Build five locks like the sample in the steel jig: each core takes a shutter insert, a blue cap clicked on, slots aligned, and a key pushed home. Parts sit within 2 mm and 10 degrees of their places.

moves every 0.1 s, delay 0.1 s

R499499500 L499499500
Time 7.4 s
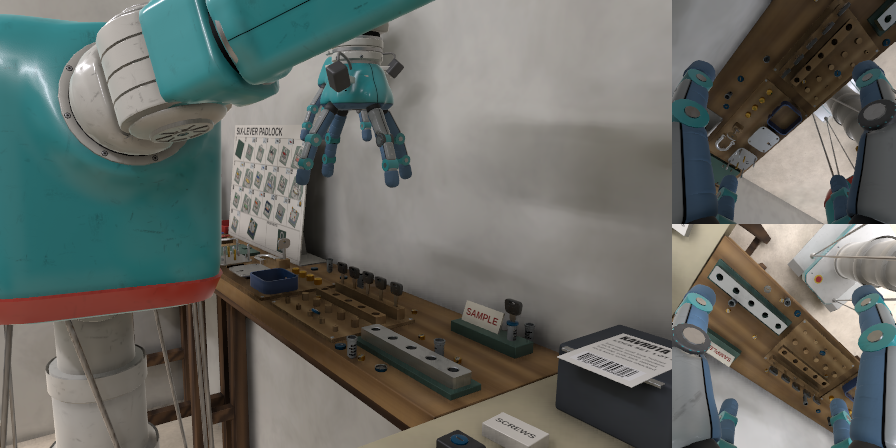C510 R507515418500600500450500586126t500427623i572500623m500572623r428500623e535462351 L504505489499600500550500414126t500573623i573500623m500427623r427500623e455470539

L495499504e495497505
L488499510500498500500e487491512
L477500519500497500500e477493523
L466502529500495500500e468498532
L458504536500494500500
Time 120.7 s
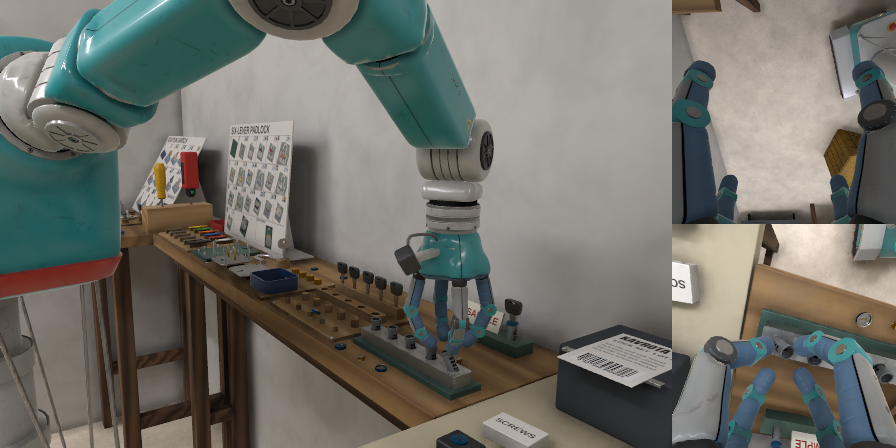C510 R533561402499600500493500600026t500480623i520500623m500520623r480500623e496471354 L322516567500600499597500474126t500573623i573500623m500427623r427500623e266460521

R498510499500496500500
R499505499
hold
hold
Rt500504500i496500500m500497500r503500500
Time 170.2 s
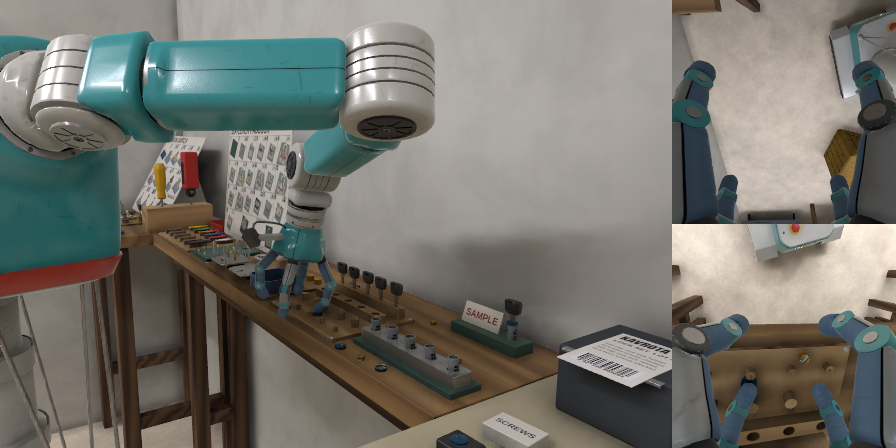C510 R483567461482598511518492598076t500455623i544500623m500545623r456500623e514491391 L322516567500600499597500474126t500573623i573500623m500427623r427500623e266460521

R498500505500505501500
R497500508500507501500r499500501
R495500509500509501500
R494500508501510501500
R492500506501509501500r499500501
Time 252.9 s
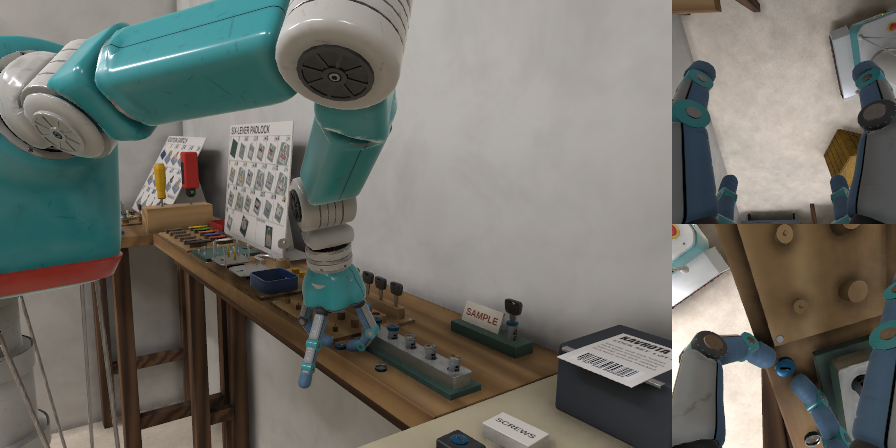C510 R503575430510598518589499455021t500483611i594500610m500517611r404500608e504483361 L322516567500600499597500474126t500573623i573500623m500427623r427500623e266460521

R500499500t500504500m500496500
Rt500505500m500495500
Rm500495500
Rt500504500m500495500
Rt500504500m500497500
Rt500501499i501500499m500497498r501500501
Rt500502498i499500501m500494496r504500504
Rt500502497i496500503r505500504
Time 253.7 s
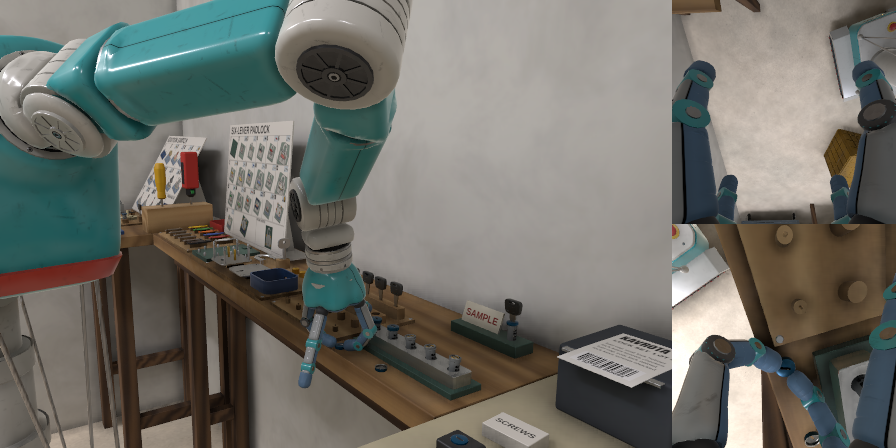C510 R503575430510598518589499455011t500488611i594500610m500513611r404500609e504483361 L322516567500600499597500474126t500573623i573500623m500427623r427500623e266460521

Rt500503499i496500503m500495498r505500504
Rt500502499m500496498r504500503
Ri497500502
Ri497500502r498500498
R500496500t500503499i497500502
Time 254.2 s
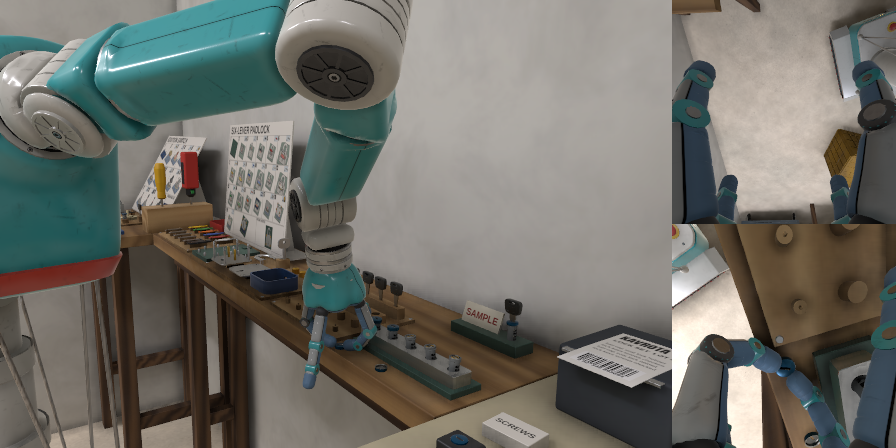C510 R503575430510598518589499455011t500488611i589500615m500513611r413500616e504483361 L322516567500600499597500474126t500573623i573500623m500427623r427500623e266460521

R501491499t500503498i496500502m500495497r497500498
R505483495i496500502
R511477491500499500500t500502498i498500501m500496498
R519478486498492500500
R525482484495484500500i501500499r498500499
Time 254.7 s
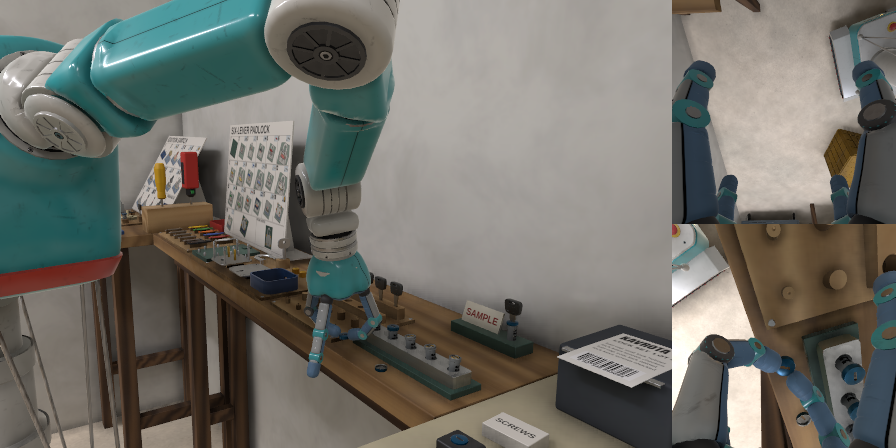C510 R507567427509598518591499459011t500488611i585500617m500512611r411500615e500476357 L322516567500600499597500474126t500573623i573500623m500427623r427500623e266460521

R523488485493476501500i501500499
R517492489492470502500
R514493491492466502500
R513493492492465502500
R513493492493466503500t500503498i500500501m500495497r499500499
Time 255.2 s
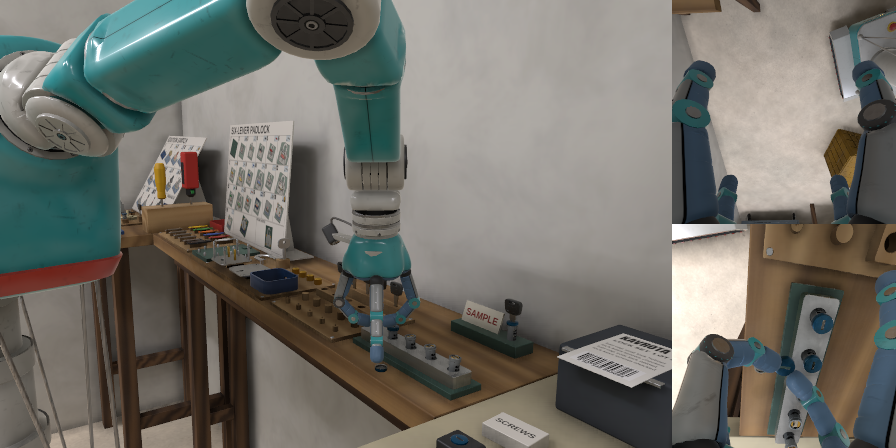C510 R516563421501600508600499506011t500488611i585500616m500512611r411500615e500474357 L322516567500600499597500474126t500573623i573500623m500427623r427500623e266460521

R514493491493466505500i499500501
R514493491494466506500t500504498i498500502m500494497r501500500
R514493492495466506500i495500503
R513494492496466507500i495500503e506502509
R513494491497466508500m500494496r498500499
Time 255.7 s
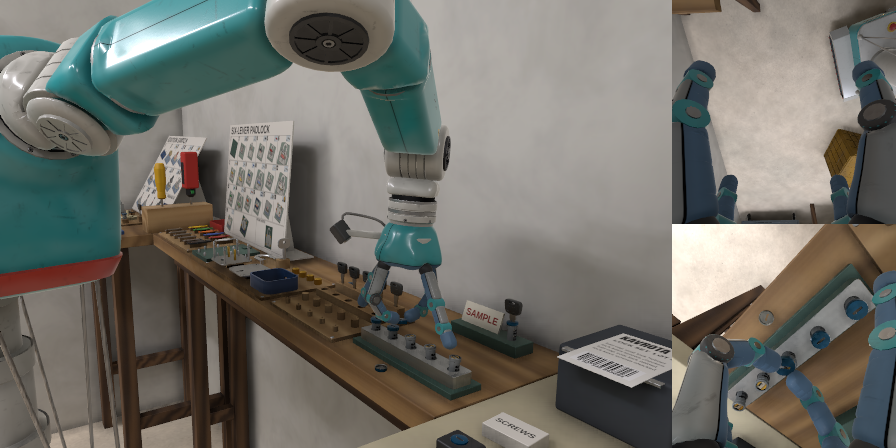C510 R523560416490599494577511563011t500488611i583500618m500512612r415500618e502476360 L322516567500600499597500474126t500573623i573500623m500427623r427500623e266460521

R514494491497466509500
R513496491497466510500
R512500493498467511500
R509504494499469511500
R505506496500478508500
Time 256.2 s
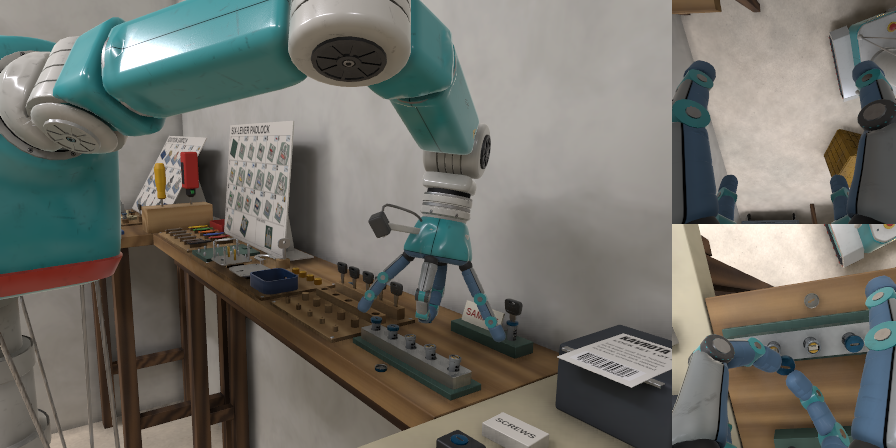C510 R530559412480596481524523594011t500488611i580500620m500512612r414500617e506480366 L322516567500600499597500474126t500573623i573500623m500427623r427500623e266460521

R501506499500487504500
R499503500
hold
R500499499500500500500
hold
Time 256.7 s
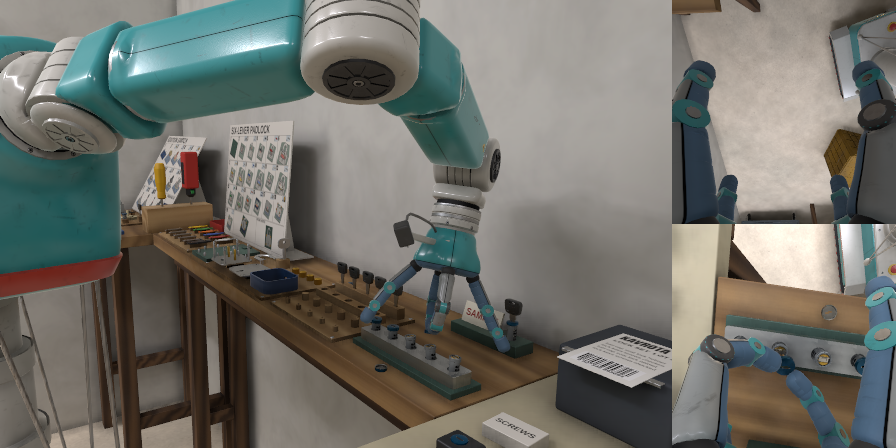C510 R530562411478595478506524597011t500488611i580500620m500512612r414500617e507482367 L322516567500600499597500474126t500573623i573500623m500427623r427500623e266460521

hold
R498502500499497495500
R498505499499495491500
R498504497499497493500
R499503496
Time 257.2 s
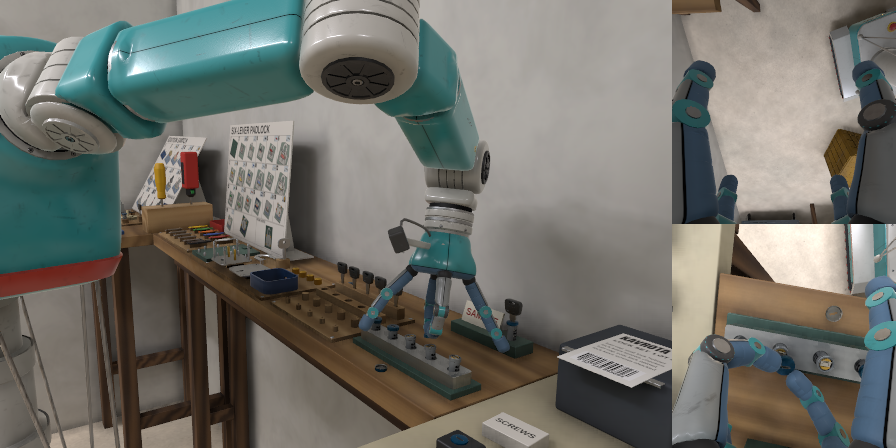C510 R530564411486596476503525597011t500488611i580500620m500512612r414500617e507482366 L322516567500600499597500474126t500573623i573500623m500427623r427500623e266460521

R500502497
R500501498
R499500498
R499499497501500500500
R499499497507500500500
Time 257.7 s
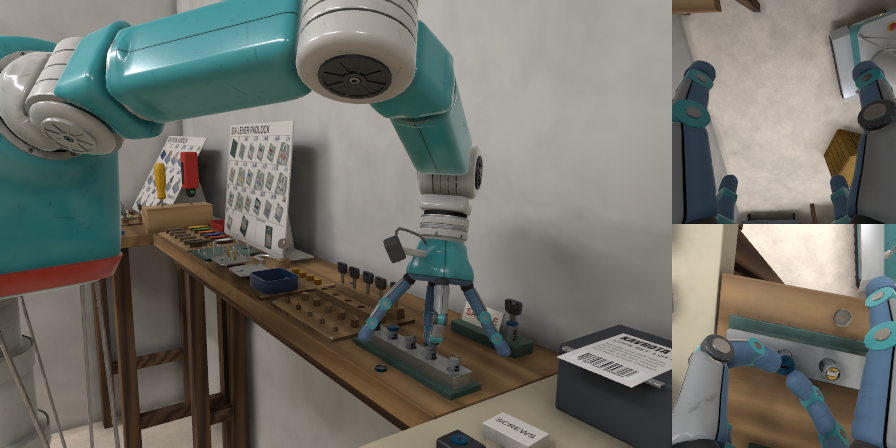C510 R530565410487596475504525597011t500488612i580500620m500512611r414500617e506481366 L322516567500600499597500474126t500573623i573500623m500427623r427500623e266460521

R500499497513500500500
R500499497516500499500
R500499498515500499500
R500500499510500500500
R501502500
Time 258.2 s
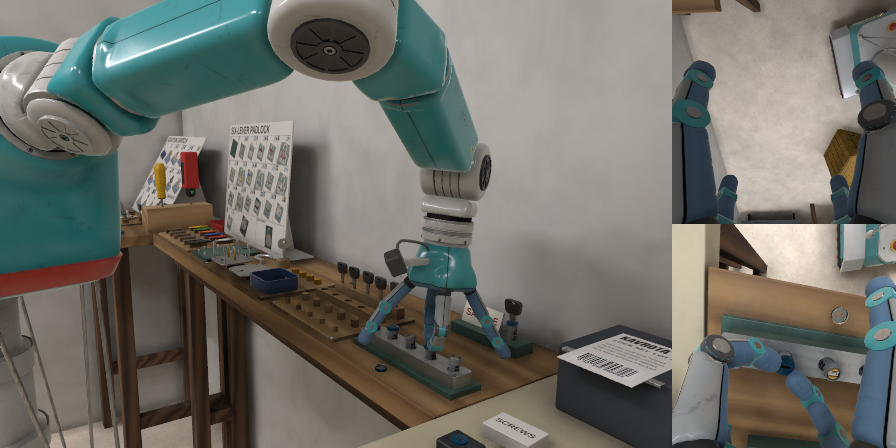C510 R530565409488599498504503600011t500488612i580500620m500512611r414500617e501476359 L322516567500600499597500474126t500573623i573500623m500427623r427500623e266460521

R501503500
R500503500
R500503499
hold
hold
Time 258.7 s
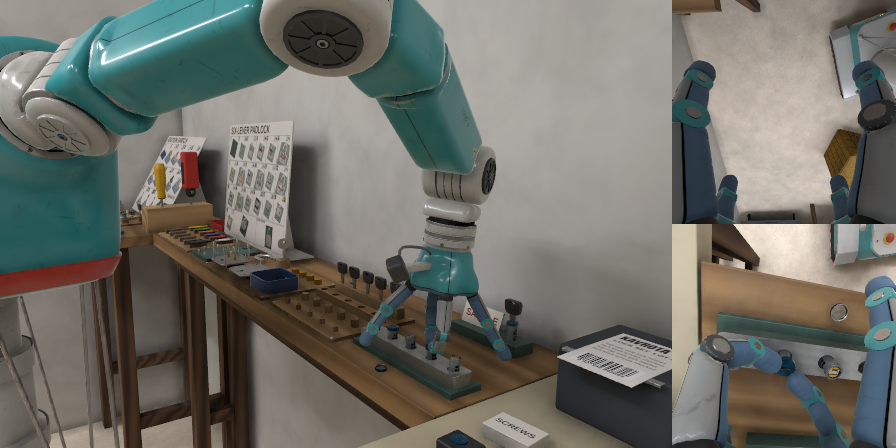C510 R531566409488599500504501600011t500488611i580500620m500513611r414500617e501477359 L322516567500600499597500474126t500573623i573500623m500427623r427500623e266460521

R499501499t500502499i499500500m500495498
R499499499t500501500m500498500
R500498500t500499500i501500500m500501500
R500497500t500498500i501500500m500502500
R500495500t500496500m500504500
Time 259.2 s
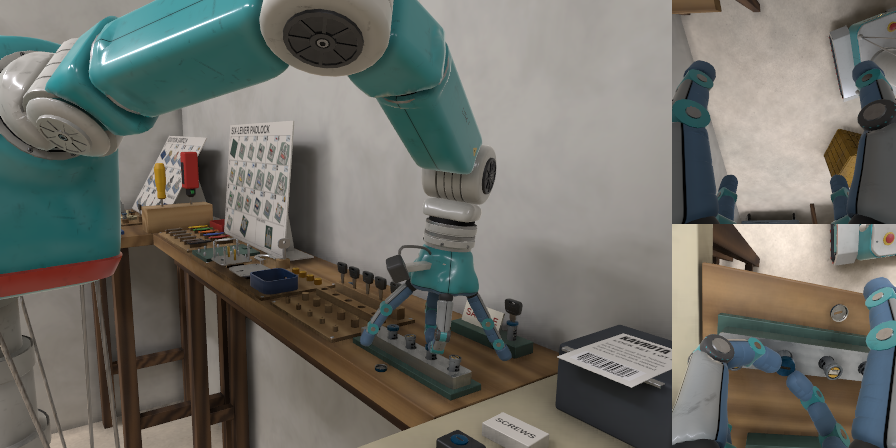C510 R530566409488599500504501600012t500488611i581500619m500513611r414500617e501477359 L322516567500600499597500474126t500573623i573500623m500427623r427500623e266460521

R500494500t500493500i505500497m500507500r497500498
Rt500494500i510500494r495500496
Ri511500493m500505500r493500494
Rt500498500i509500493r493500495
Rr494500495
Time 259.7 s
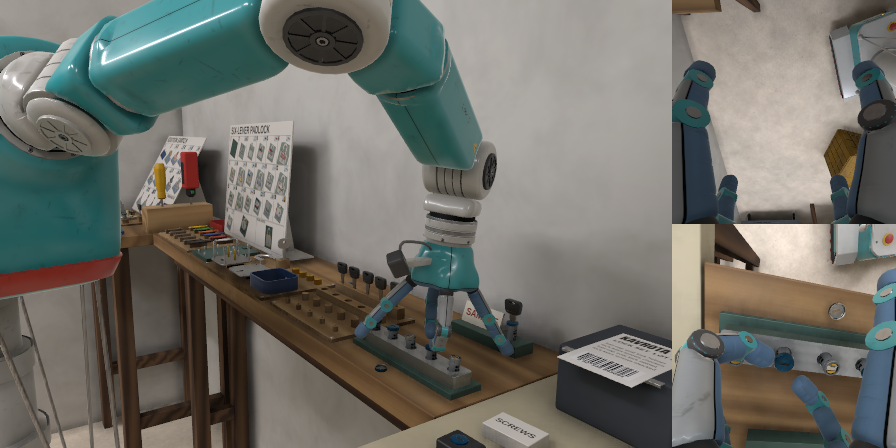C510 R531565409488599499504501600026t500480611i590500614m500520611r411500614e501476358 L322516567500600499597500474126t500573623i573500623m500427623r427500623e266460521

R500498499i503500497r494500495
R500495499
R500491501
R498488511500502499500r499500499
R495487523500504498500t500503500i506500495m500497500
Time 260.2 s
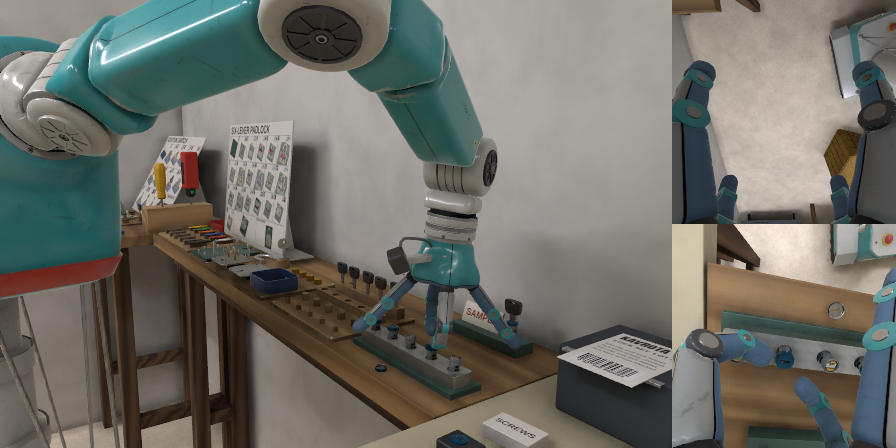C510 R531563410488599499504501600028t500480611i590500613m500521611r404500609e501476358 L322516567500600499597500474126t500573623i573500623m500427623r427500623e266460521

R491486538501506498500t500503499i505500496m500495498
R487487549501509498500t500502500i505500495m500497500
R486488554501510498500t500503498i502500498m500494497r500500499
R486488555501510498500t500499501i502500498m500501501r499500499
R486488555502510497500t500503499i501500499m500495498r499500499e516511534
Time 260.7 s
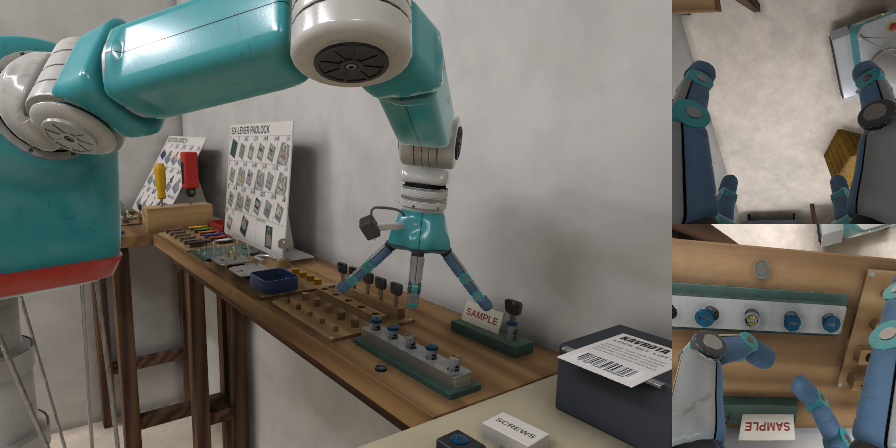C510 R525557433492600502518500598019t500483610i593500611m500516610r406500611e508481369 L322516567500600499597500474126t500573623i573500623m500427623r427500623e266460521

R485488554502510497500t500499502i503500497m500502502r497500497e514507535
R485487554502509498500
R486488553501509498500
R486488554502510498500t500499500
R486488554502510498500m500501500
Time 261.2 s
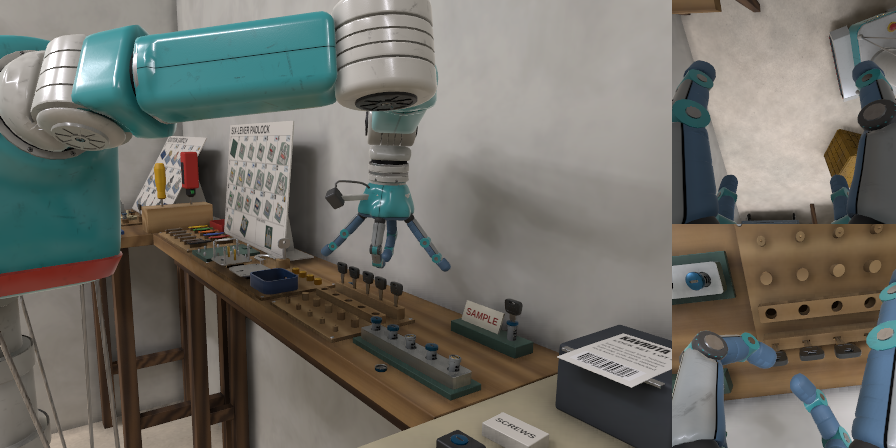C510 R517551462497600505535496594021t500482612i593500611m500517611r407500611e514486391 L322516567500600499597500474126t500573623i573500623m500427623r427500623e266460521

R486488553502510498500
R485488553502510498500
R485488554502510498500
R485492553502509498500
R488507547503509498500e491507542
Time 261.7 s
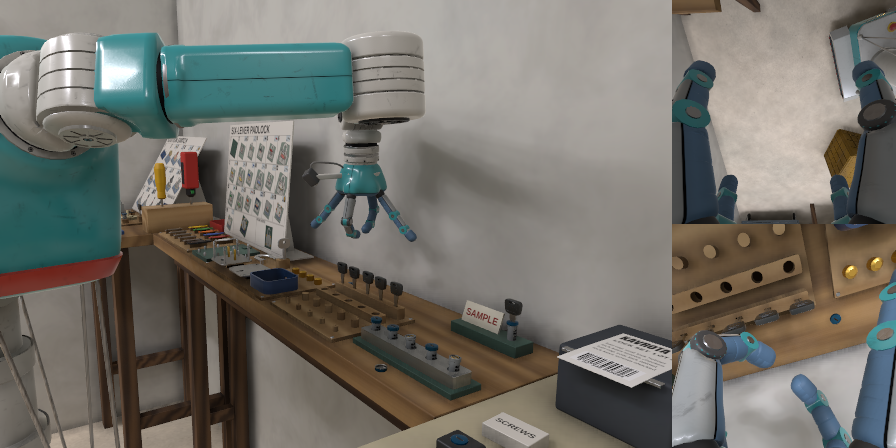C510 R510545491501600508552492585022t500482611i593500611m500517611r407500611e513489418 L322516567500600499597500474126t500573623i573500623m500427623r427500623e266460521

R491525536503509498500e491513533
R496540522503509498500e493520521
R499545509503509498500
R500535502502506499500
R499520500501503500500
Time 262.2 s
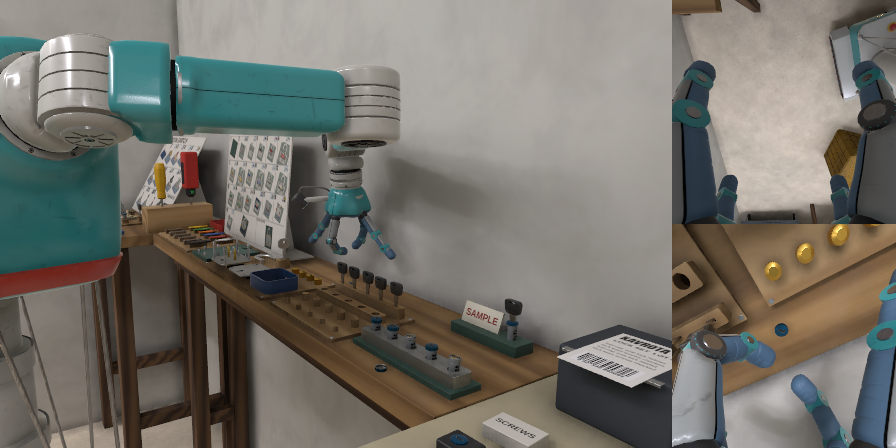C510 R507563505506599512565487575022t500482611i593500611m500518611r407500611e510498428 L322516567500600499597500474126t500573623i573500623m500427623r427500623e266460521

R500508500501502500500
hold
hold
hold
hold
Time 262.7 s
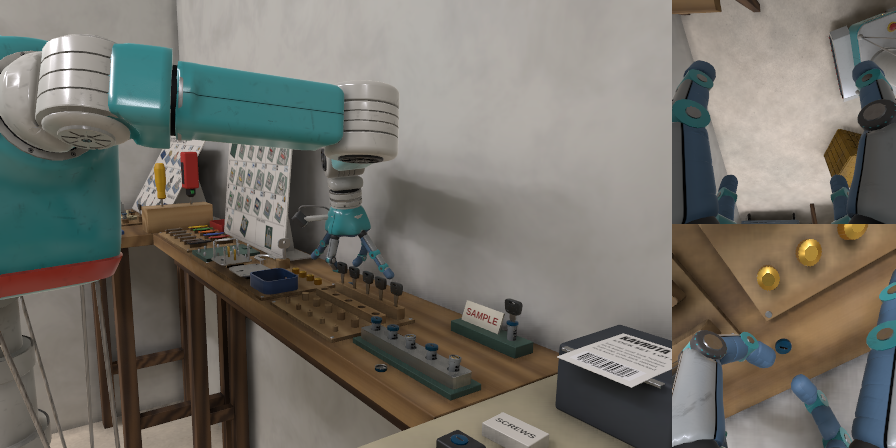C510 R507567505506599512567487573022t500482611i593500611m500518611r407500611e509500428 L322516567500600499597500474126t500573623i573500623m500427623r427500623e266460521

hold
R500503500499500500500
R500509501497501501500
R500515501496502502500
R501517501496502502500
R501513501497501501500
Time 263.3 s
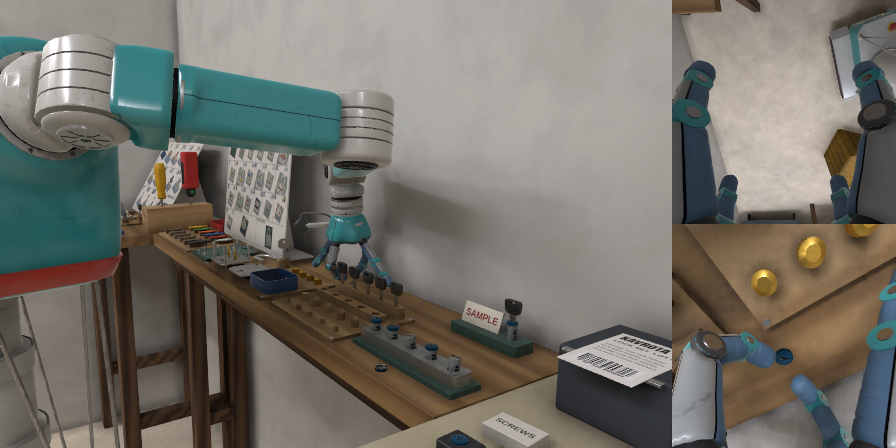C510 R508573506504600507569492572022t500482611i593500611m500518611r407500611e507504432 L322516567500600499597500474126t500573623i573500623m500427623r427500623e266460521

R500506500499501500500
hold
hold
R500499500
Rt500505500m500495500
hold
